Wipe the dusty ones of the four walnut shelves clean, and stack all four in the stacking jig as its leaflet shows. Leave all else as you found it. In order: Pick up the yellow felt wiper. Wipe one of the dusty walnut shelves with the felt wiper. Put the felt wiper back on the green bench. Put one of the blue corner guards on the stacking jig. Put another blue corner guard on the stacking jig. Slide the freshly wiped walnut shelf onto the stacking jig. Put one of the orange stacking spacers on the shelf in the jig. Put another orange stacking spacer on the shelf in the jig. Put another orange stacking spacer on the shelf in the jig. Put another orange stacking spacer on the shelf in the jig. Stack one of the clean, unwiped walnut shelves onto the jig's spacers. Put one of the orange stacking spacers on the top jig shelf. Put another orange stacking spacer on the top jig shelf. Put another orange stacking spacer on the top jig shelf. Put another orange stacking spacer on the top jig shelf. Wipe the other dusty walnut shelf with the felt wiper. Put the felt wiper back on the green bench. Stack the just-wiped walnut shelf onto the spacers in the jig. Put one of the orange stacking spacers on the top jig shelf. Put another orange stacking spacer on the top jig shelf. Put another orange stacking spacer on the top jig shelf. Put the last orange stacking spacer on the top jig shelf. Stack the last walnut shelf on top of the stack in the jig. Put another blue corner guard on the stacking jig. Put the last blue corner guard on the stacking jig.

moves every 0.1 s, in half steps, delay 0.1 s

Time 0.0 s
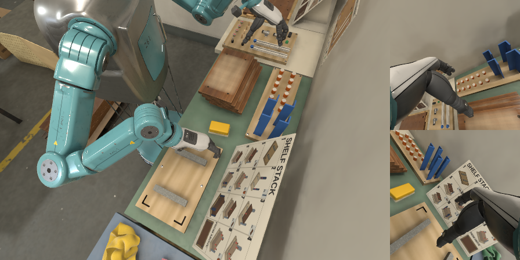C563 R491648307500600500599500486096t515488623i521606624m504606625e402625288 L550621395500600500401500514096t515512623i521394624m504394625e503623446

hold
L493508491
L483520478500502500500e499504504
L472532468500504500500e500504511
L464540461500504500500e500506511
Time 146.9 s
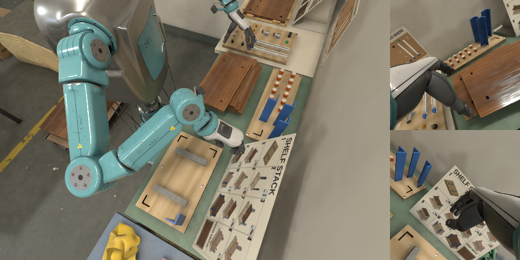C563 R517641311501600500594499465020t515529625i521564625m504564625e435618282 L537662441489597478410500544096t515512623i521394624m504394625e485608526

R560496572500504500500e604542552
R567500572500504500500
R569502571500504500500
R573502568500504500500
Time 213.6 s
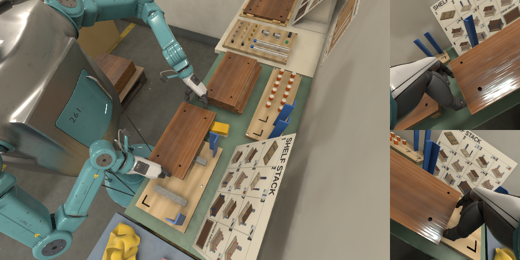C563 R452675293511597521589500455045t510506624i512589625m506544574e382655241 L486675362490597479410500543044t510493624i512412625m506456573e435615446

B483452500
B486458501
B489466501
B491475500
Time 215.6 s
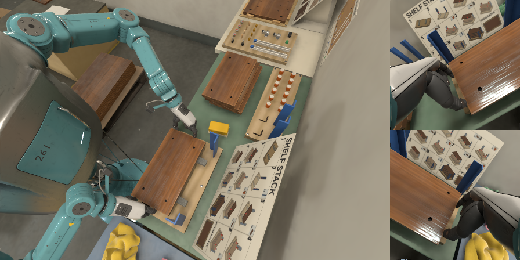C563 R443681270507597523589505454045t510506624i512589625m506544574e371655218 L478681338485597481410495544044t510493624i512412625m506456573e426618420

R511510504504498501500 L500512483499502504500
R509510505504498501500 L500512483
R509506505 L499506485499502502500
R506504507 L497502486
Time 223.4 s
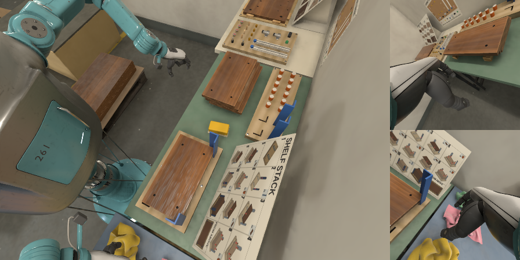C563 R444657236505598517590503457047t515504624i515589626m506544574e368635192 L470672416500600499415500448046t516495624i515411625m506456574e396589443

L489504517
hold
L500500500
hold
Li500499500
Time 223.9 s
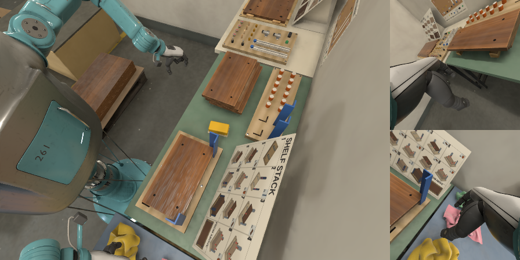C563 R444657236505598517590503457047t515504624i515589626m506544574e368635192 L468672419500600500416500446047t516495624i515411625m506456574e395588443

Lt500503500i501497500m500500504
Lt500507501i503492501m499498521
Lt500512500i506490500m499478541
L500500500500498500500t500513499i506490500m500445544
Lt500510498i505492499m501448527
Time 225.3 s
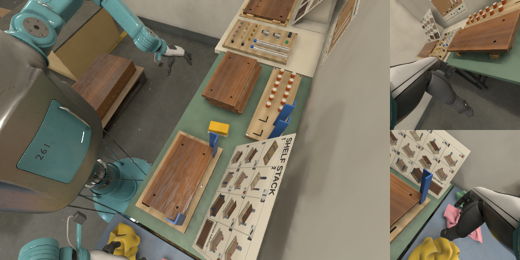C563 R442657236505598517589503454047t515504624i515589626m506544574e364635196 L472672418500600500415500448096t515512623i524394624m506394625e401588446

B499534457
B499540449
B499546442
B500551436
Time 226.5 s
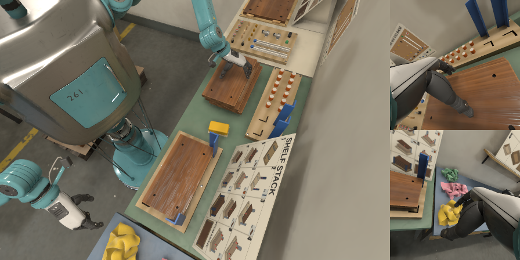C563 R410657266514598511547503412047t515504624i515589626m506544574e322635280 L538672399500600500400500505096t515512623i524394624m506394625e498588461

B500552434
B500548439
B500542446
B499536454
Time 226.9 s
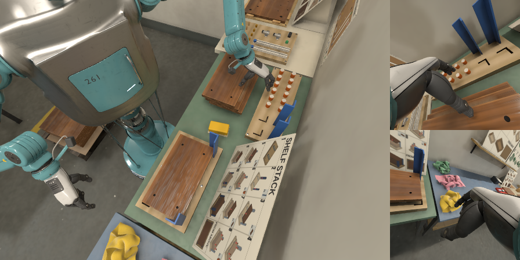C563 R404657279516598508528503404047t515504624i515589626m506544574e321635309 L556672384500600500403500525096t515512623i524394624m506394625e528588454

B499530463
B499523472
B499514481
B500506491
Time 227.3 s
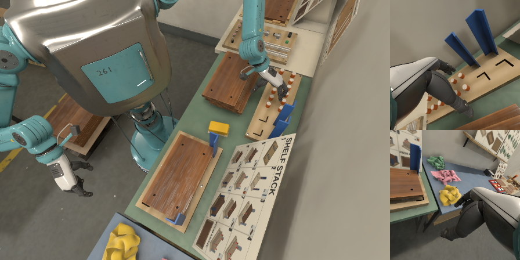C563 R402657287517598506518503402047t515504624i515589626m506544574e322635323 L564672375500600500406500535096t515512623i524394624m506394625e541588448

hold
hold
hold
hold
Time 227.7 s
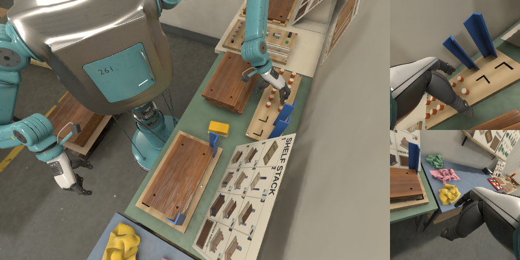C563 R401657287517598506517503402047t515504624i515589626m506544574e322635323 L565672373500600500407500536096t515512623i524394624m506394625e542588448

Lt500497501i500506501m500505500
L502504501t500491501i500512501m500510500
L506508502t500489501i500514500m500513500
L505512504500502500500t500488500i500511500m500513500
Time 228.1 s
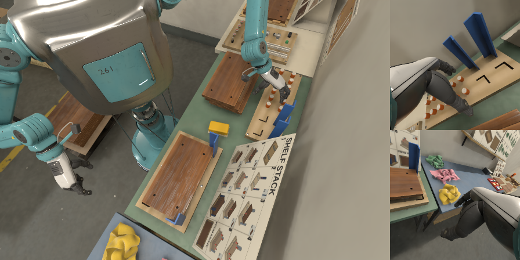C563 R401657287517598506517503402047t515504624i515589626m506544574e322635323 L565673374500600500407500536088t516506624i524404626m506401625e542589448

L505512504t500489500i500512500m500512500
L506510502t500488500i500513500m500512500
L506510502t500487500i500512500m500512500
L504510501500502500500t500489500i500511500m500512500
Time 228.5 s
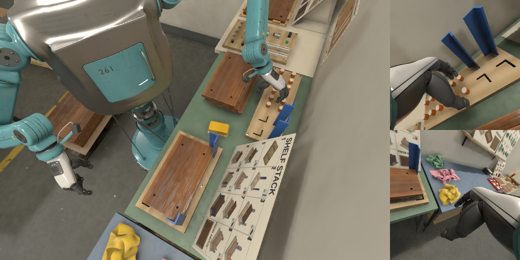C563 R402657287517598506517503402047t515504624i515589626m506544574e322635323 L566675374500600500407500537058t515491624i524420625m506417625e542589447

L504510501t500490500i500505500m500506500
L506510502t500492500i500504500m500505500
L506512502t500497500m500503500
L504512501500502500500t500501500i500501500m500501500
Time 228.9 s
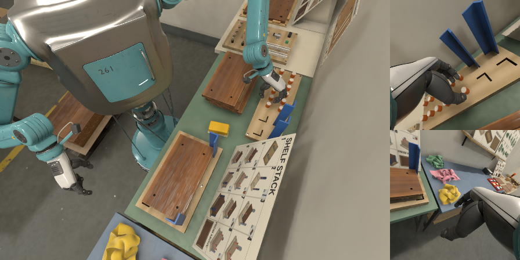C563 R402657287517598506517503402047t515504624i515589626m506544574e322635323 L567677375500600500407500538037t515479625i524428625m506427625e542590447

L504512501t500493498i500504499m500504499
L505510504t500498500i500501500m500501500
L505510504t500492499i500503500m500503500
L506510502t500502501i500498501m500499501
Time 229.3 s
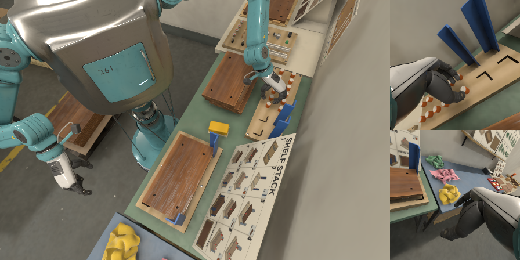C563 R402657287517598506517503402047t515504624i515589626m506544574e322635323 L568679375500600500408500538031t515476624i524431625m506429625e542591446

L506510502500502500500i500498500
L506510502
L504510501
L502510501
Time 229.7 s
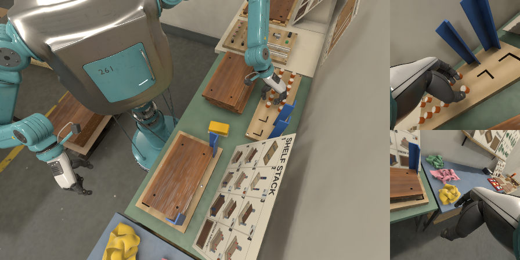C563 R402657287517598506517503402047t515504624i515589626m506544574e322635323 L569681376500600500408500539033t515477625i524429625m506429626e542591446

L502510501
L504510500
L503510499
L500512500
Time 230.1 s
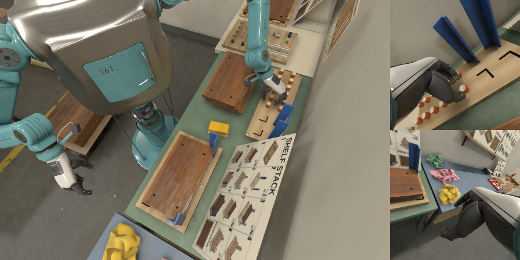C563 R402657287517598506517503402047t515504624i515589626m506544574e322635323 L570684376500600500408500539034t515478625i524429625m506429626e542593445

L500512500
L502512501
L501512503
L500512500
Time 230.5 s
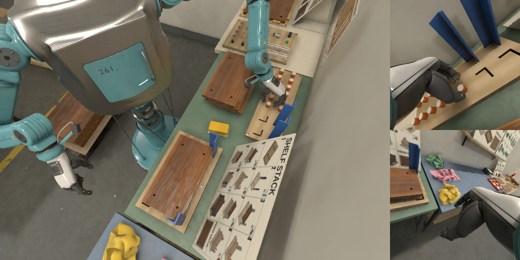C563 R402657287517598506517503402047t515504624i515589626m506544574e322635323 L570686376500600500408500539034t515478625i524429625m506429626e543594445

L498512499
L500512500
L500512500
L500510500
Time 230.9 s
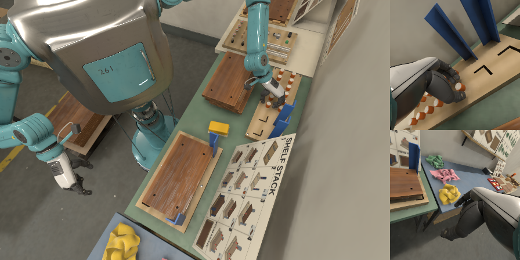C563 R402657287517598506517503402047t515504624i515589626m506544574e322635323 L570689376500600500408500539034t515478625i524429625m506429626e543596444

L498508499
hold
hold
hold
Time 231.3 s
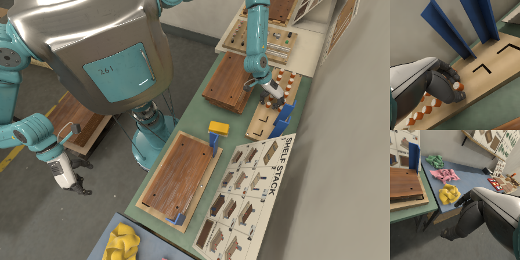C563 R402657287517598506517503402047t515504624i515589626m506544574e322635323 L570690376500600500408500539034t515478625i524429625m506429626e543597443

L502502501t500495500i500503500m500504500
Lt500494500i500504500m500506500
L502502501t500494500i500504500
Lt500495500i500505500m500506500
Lt500495500i500504500m500506500
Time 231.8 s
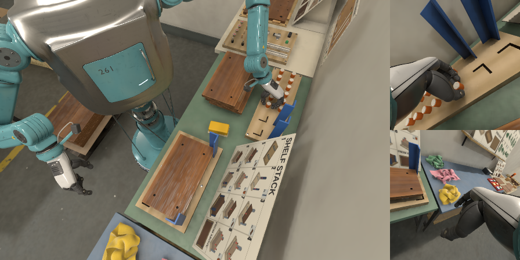C563 R402657287517598506517503402047t515504624i515589626m506544574e322635323 L570691376500600500408500539022t516471625i524434625m506435626e543597443

Lt500496500i500505500m500506500
Li500505500m500506500
Lt499500499i500505500m500501499
Li500505500m500500499
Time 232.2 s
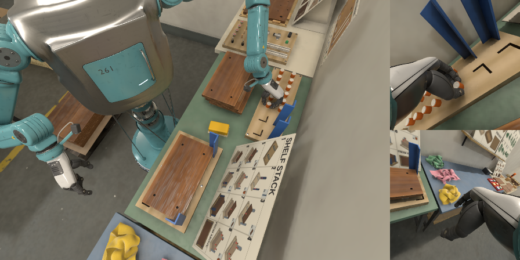C563 R402657287517598506517503402047t515504624i515589626m506544574e322635323 L570691376500600500408500539015t515470625i524439626m506440626e543597443

Lt500495499i500501500m500503499
Lt501490498i499501499m500506499
Lt502489498
Li499503499m500505498
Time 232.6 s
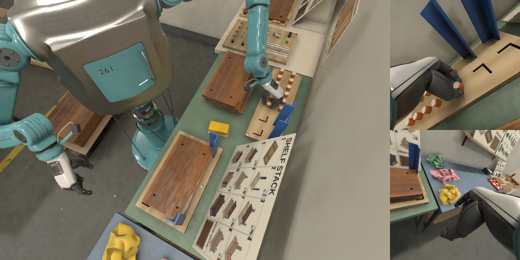C563 R402657287517598506517503402047t515504624i515589626m506544574e322635323 L570691376500600500408500539013t515468624i524439625m507441626e543597443

L502496501
L502490501t500492498
L501484498t500491498
L500480500m499506497
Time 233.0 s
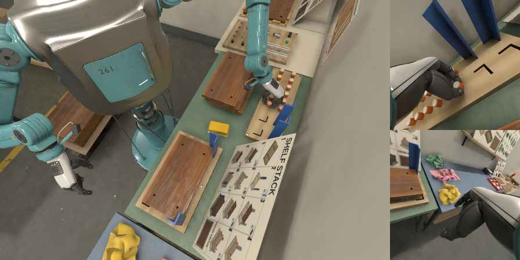C563 R402657287517598506517503402047t515504624i515589626m506544574e322635323 L570689376500600500408500539013t516468625i523439626m507441626e543596444

L502474501
L499470502500502500500
L490464498500504500500t500490497
L479458494500506500500
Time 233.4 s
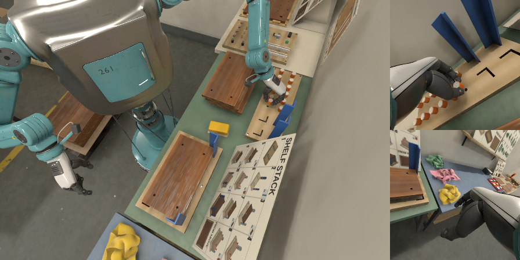C563 R402657287517598506517503402047t515504624i515589626m506544574e322635323 L570683376500600500409500541013t516468625i523439626m506441626e542592446

L463450486502508501500
L448446480502510501500
L435462473500514500500
L425486467499518502500t501490497i500505498
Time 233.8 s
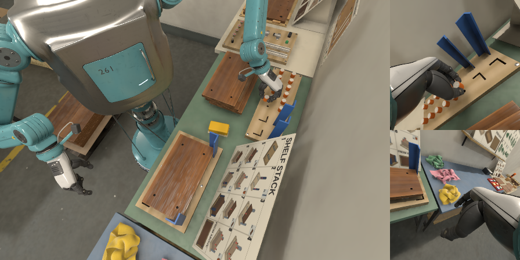C563 R401657287517598506517503402047t515504624i515589626m506544574e322635323 L559673372500600500412500547013t516468625i523439626m506441626e541588448

L419500461499520502500t501489497m500507497
L418500456500518500500
L416500455500518500500t500492498i499503499m500505498
L416500455500520500500
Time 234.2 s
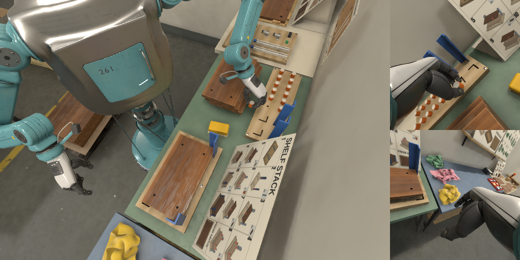C563 R402657287517598506517503402047t515504624i515589626m506544574e322635323 L542672363500600500419500559013t516468625i524440625m506441626e543595443

L418502458500520500500
L417504460501518503500e505548453
L416504462501518503500e503548448
L419502461500518500500e498552444
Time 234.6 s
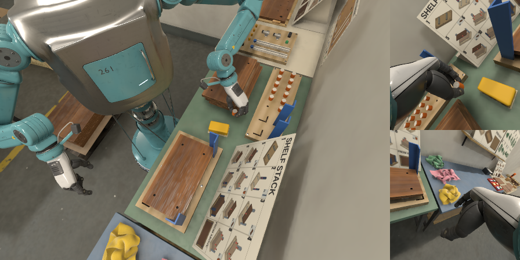C563 R402657287517598506517503402047t515504624i515589626m506544574e322636323 L526673356499600500427499569013t516468625i524440625m506441626e544603436

L419500459500518500500e492554441
L420500457500518500500e487552437
L420502457500520500500e485552432
L418502458500520500500e480552428
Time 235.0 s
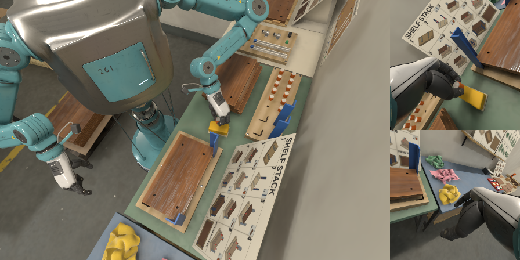C563 R401657287517598506517503402047t515504624i515589626m506544574e322635323 L507673346500600500439500579013t516468625i524440625m506441626e542617419

L418502456500518500500e475550426
L419500454499518502500e468544426
L419502454499518502500e465540424
L420502452500518500500e460534425
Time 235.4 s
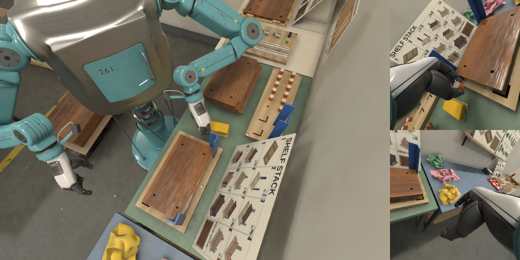C563 R402657287517598506517503402047t515504624i515589626m506544574e322636323 L489673336499600500450499587013t516468625i524440625m506441626e535627403

L427504455500516500500e460528431
L438506461500514500500e463522445
L457510473498510499500e472516466
L473514486497506501500e485510484
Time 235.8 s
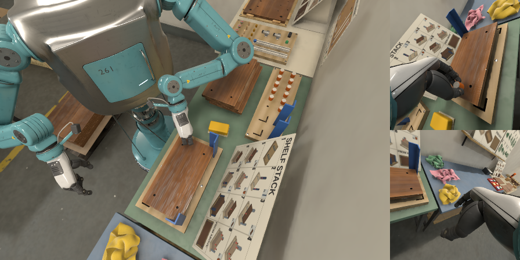C563 R402657287517598506517503402047t515504624i515589626m506544574e322636323 L477674328500600501458499591013t516468625i524440625m506441626e529631393

L489512496499504502500e493506495
Le498502499
hold
L500500500
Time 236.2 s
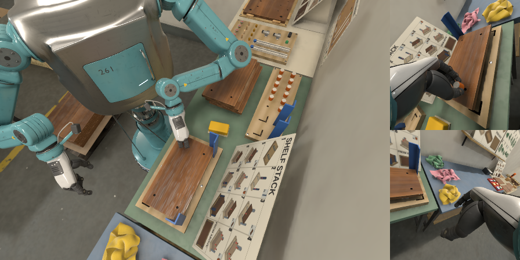C563 R402657287517598506517503402047t515504624i515589626m506544574e322636323 L475676327500600500461500592013t516468625i524440625m506441626e527633391

hold
L500506500
L499510502
L499510502
L500506500
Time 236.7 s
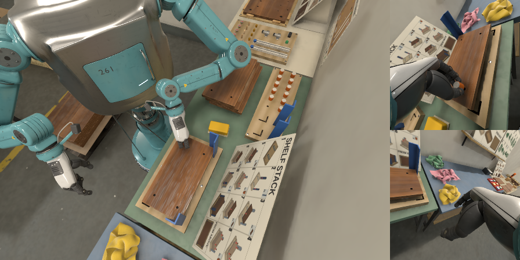C563 R402657287517598506517503402047t515504624i515589626m506544574e322636323 L474678328499600500461500592013t516468625i524440625m506441626e526633391

hold
hold
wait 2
L500504500
L499506502
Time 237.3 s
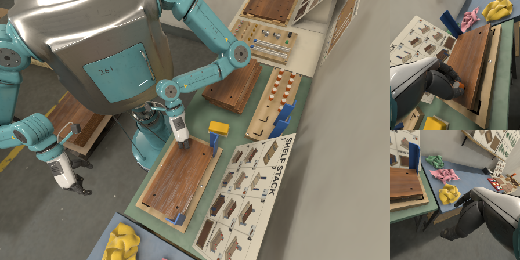C563 R402657287517598506517503402047t515504624i515589626m506544574e322636323 L474678327499600500461500592013t516468625i524440625m506441626e526634391

L499506502
L500506500
L501506498
L500506500
